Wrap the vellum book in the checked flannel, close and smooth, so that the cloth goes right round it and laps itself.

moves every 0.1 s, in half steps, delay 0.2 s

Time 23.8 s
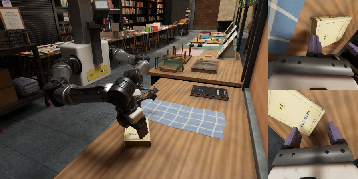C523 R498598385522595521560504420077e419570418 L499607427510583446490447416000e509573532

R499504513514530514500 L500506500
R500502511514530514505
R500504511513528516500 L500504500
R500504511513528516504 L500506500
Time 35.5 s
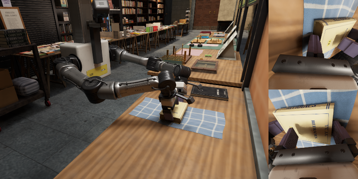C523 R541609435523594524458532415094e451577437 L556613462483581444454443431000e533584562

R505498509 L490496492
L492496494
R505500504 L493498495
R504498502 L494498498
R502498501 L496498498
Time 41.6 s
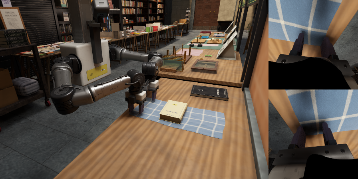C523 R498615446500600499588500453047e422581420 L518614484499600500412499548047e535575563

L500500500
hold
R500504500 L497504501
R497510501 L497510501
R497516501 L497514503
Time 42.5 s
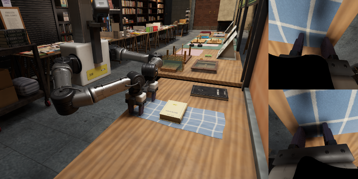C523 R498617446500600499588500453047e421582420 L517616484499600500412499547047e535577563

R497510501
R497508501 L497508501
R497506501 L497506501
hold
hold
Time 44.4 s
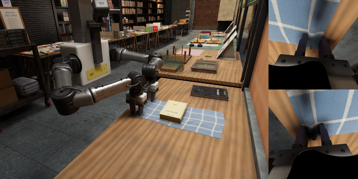C523 R499617446500600499588500453033e422582420 L518617484499600501412499547032e535577563

R503506499500500500497 L504506500500500500497
L504506500
R503506499500500500497 L503506499500500500497
R503506499 L504506500
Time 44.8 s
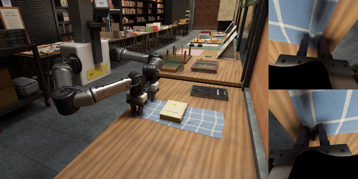C523 R500617445500600500588500453027e423582420 L519617484499600501412498547027e535577563

R503506499500500500496 L504504500500500500497
R503506499 L504506500
R503506499500500500497 L503506499500500500497
R503506499 L504506500
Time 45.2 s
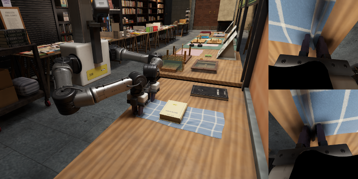C523 R501617445500600500588500453021e423582421 L519617483498600501412498547021e535577563

R503506499499500502497 L504506500500500500497
R503506499 L504506500
R503506499 L503506499
hold
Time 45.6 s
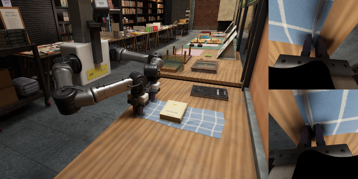C523 R501617445499600499588500453015e424582421 L520617483498600501412498548015e534577562

hold
R502506501498500499497 L502506501500500500497
L503504499
R502504501500502500497 L503504499500500500497
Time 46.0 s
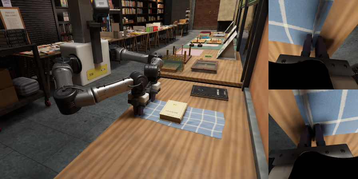C523 R502617445499600499589500453012e424582421 L520617483498600501412498548012e534577562

R503504499 L503506499
R503506499500500500497 L503506499500500500497
R503506499 L504504500
R503506497 L504506500
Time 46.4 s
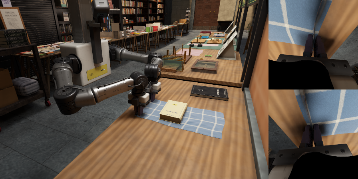C523 R502617444500600499588500453004e424582421 L521616482498600501412498547004e534577562

R503504497500500500504
R501506498500500500495 L503506499
R501506498 L504504500
R503504497 L504504500
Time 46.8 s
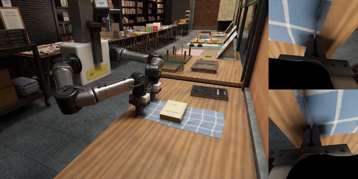C523 R503617444500600499588500453003e425582421 L521616482498600501412498547004e534577562

hold
R501506498
L502506501
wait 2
R498502499 L502502501
R498498499 L502498501
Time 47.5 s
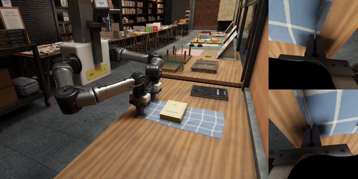C523 R503617444500600499588500453003e425582421 L522616482498600501412498548004e534577562

R500494500 L502494501
R500490500 L499490502
R498486499 L497488501
R496486500 L497486501
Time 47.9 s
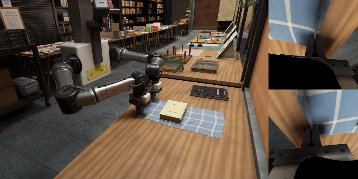C523 R503616444500600499588500453003e426581421 L522615482498600501412498548003e534576562

R495488502 L497486503
R497490503 L497488503
R497494501
hold
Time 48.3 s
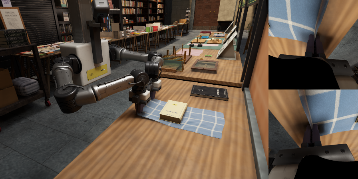C523 R503613444500600499588500453003e425580421 L521612482498600501412498547003e534575562

hold
hold
R495500502 L496500505
R491500505 L492500508
R490502509 L490502509
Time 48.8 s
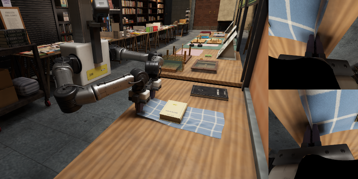C523 R502613445500600499588500453003e425580421 L521612483498600501412498548003e534575562

R487502510 L487502510
R486502512 L486500512
R486502514 L486500514
R486502514 L485502515
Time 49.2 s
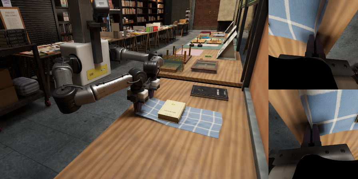C523 R500613447500600499588500453003e424580420 L519612485498600501412498548003e535575563

R483502515 L484502517
R483500515 L482502516500500500500
R483500515 L482502516
R480500516 L483502519
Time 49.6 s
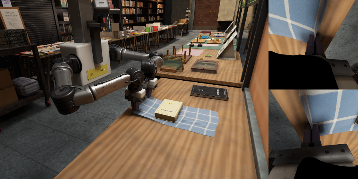C523 R497613450500600499588500453003e422581420 L516612488499600500412499547003e536576566

R480500518 L483502519
R480500518 L482502518
R480500518 L480500518
R480500516 L480500518
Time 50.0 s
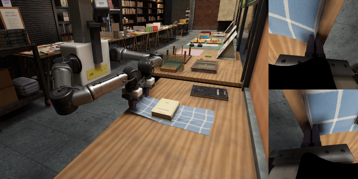C523 R493613454500600499588500453003e420581419 L512612492499600500412499547003e537577568

R480500516 L480500516
R482502516 L482500516
R485502515 L482502516
R485502515 L483502515
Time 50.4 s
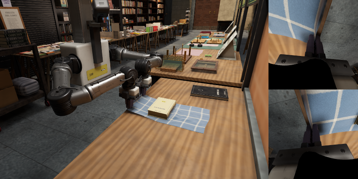C523 R489613457500600499588500453003e418582419 L508612495499600500412499547003e538577570

R486502514 L486500514
R486502512 L486500512
R488500508 L487502510
R490500509 L490502509
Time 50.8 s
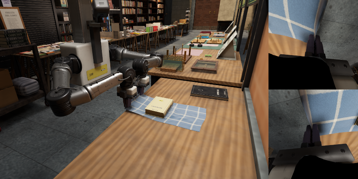C523 R486613460500600499588500453003e417582419 L505612498499600500412499547003e538578571

R492500508 L492502508
hold
hold
hold
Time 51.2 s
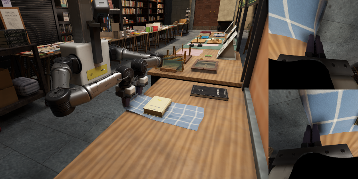C523 R485613461500600499588500453003e417582418 L503613499499600500412499547003e539578572

hold
R495502502 L494500504
R491502507 L491500507
R487500510 L487500510
R485498511 L484500513e501494503
R484498513 L483500515
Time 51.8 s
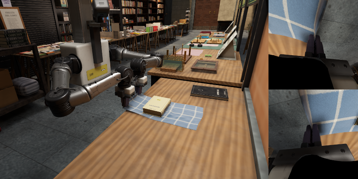C523 R483613462500600499588500453003e416583418 L502613500499600500412499547003e539578572

R481498514 L483500515
R480500516 L480500516
R479500515 L478500517
R476500516 L478500517
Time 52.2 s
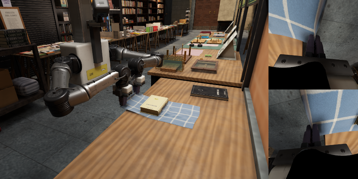C523 R480613465500600499588500453003e415582418 L498613504499600500412499547003e539578573

R476500516 L478500517
R476502516 L478500517
R475502518 L478500517
R477500519 L478500517
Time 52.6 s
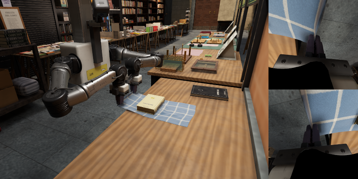C523 R475613469500600499588500453003e414583418 L494613507499600500412499547003e539578573

R480500516 L478500517
R481500514 L481500514
R481500514 L481500514
R484500513 L481500514
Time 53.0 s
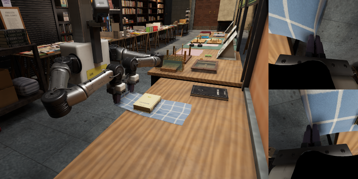C523 R470613472500600499588500453003e413583417 L489613510499600500412499547003e539579573

R485500511 L482500512
R487500510 L487500510
R490500509 L492498510
R501494503 L501492503
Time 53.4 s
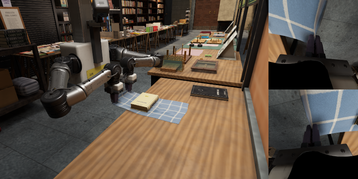C523 R467613475500600499588500453003e412583417 L486613513499600500412499547003e539579573

R510486496e505484498 L510484496
R512482492 L511480494e503472499
R508482492501500498500e499474497 L507480494
R506480496 L507480494e501466498
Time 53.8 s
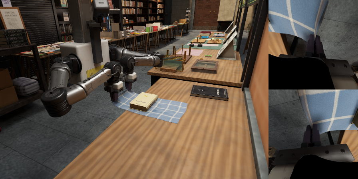C523 R468611474500600499588500453003e413581417 L487610513499600500412498547003e539576573

R504478495e499468497 L505480493
R507480494 L509482495
R509478493 L509478493
R510480491 L510480491
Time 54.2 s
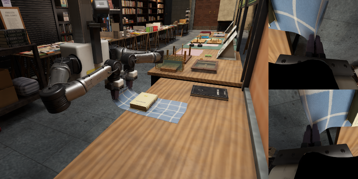C523 R470606473500600499588499453003e413575416 L488605511499600500412499547003e540570573

R512476492 L510476491
R513476490 L515476491
R515478489501500503500e504474500 L517476490502500501500
R518478488503500508500 L518478488504498506500
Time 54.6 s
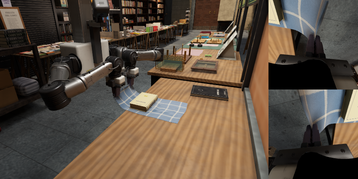C523 R472602471500600500588500453003e414573417 L491601509498600501412498548003e540568573

R519478486505500513500 L519480486506500511500
R521480487507500514500e517478507 L521482485507500514500e498490499
R523482486507500514500e515466506 L524482484506500516500e498478499
R524484484507500514500e515464506 L524482484506500516500e499472502
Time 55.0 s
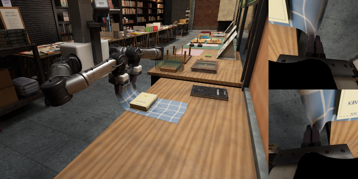C523 R476597469492600504588508453003e417568417 L495596506491600505412490547003e539566573

R523484481509500515500e514464508 L524484484507500514500
R525488482508500516500e518466510 L525486482507500514500
R525492482506500516500 L525490482508500516500
R527490483507500514500e523480512 L528490484508500516500e498498490
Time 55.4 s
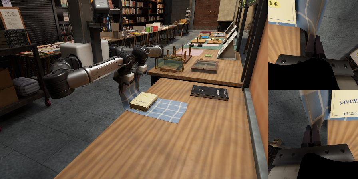C523 R481594465481598510586521454003e420561419 L500593503480597510414478546003e539563572

R527496483506500516500e523474512 L528496484509500515500e494488489
R528496484506500516500e526470515 L528496484507500514500e494482489
R529498482508500516500e528476516 L527500483506500516500
R527502481509500515500e527478518 L527502483506500516500
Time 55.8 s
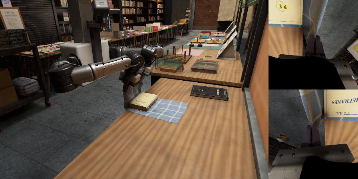C523 R487593461470594515583534456003e426555422 L506591499469594517417465544003e538561569

R527504483507500514500e529478519 L526504485507500514500e492496482
R526506485507500514500e530480521 L525506487507500514500e492484484
R525506487507500514500e532482522 L525506487507500514500
R524512488505500513500 L524514488507500514500
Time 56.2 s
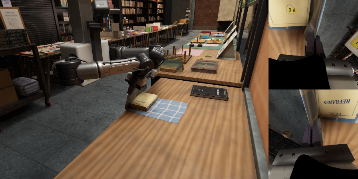C523 R493593457460589521579545459003e432551426 L512592495459588522422453542003e536560566

R521512491505500513500e531498519 L520514489506500511500e491504481
R511510494 L513510495504500506500
R505502498501500503500 L505502498
hold
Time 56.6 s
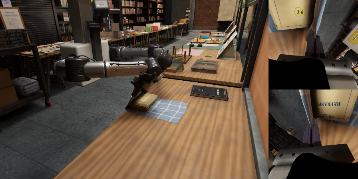C523 R497596455453584525575554461003e438550429 L516594493452584526426445540003e534561562

hold
hold
R503500499501500503500 L503502499501498503500
R505500498503500508500 L508504497503498508500
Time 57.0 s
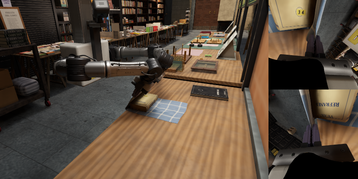C523 R497596455453584525575554461003e438550429 L516594493452584526426445540003e534561562

R510506496504500510500e521502513 L511510494504500510500
R513512495504500510500 L514514493504500510500
R516516494506500511500e526504520 L516516494507500509500
R516518492506500511500 L516518494506500511500e488508476
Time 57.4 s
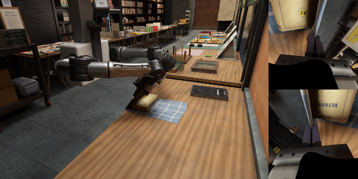C523 R499597454447581528571559462003e442551432 L518596492446580528430439537003e533563560

R515518491506500511500e528514521 L514520493506500511500
R512520492506500511500 L515520495506500511500e488506478
R510520496506500511500e526510520 L511520494506500511500
R509520495504500510500e526504522 L509520495504500510500
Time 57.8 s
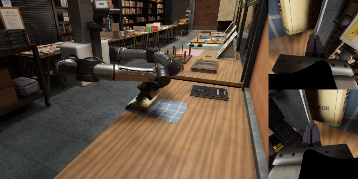C523 R502601453441574532566567465003e448554436 L522600491440573532435432534003e530565555

R506518496504498510500e523500523 L506518496505500509500e488510482
R503516497503500508500e518498518 L505514498504500506500
Le493498491
hold
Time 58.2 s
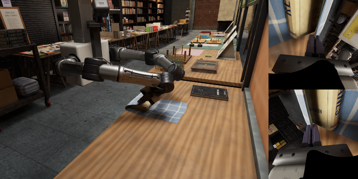C523 R503605452436569534561573468003e453554440 L523604490435568534440426532003e528568551

R500498500 L500498500500500500500
hold
hold
hold
R501500498 L503500499
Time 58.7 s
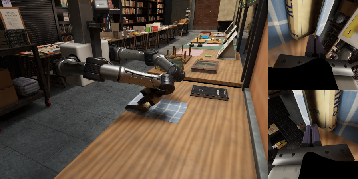C523 R504606452436569534560573468003e453554440 L523604490435567535440426531003e527568550

R503500499e507496505 L503502497
R505500498 L503502497
R505500498500500500515 L503500497500500500508
R501500498502500501508 L500498500e499490497
R497496501502500501516e501492503 L496494500500500500516
